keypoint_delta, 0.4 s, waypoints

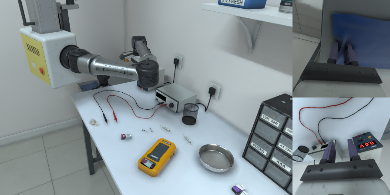R -32 502 1200, 0 100 0, -50 -1 87, 36. L -305 852 1478, 0 100 0, -61 0 79, 21. Base. Camera 1470, 2 50 87, 100 -4 0

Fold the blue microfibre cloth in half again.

R500500499 L499506500508501490493501509 B500500500
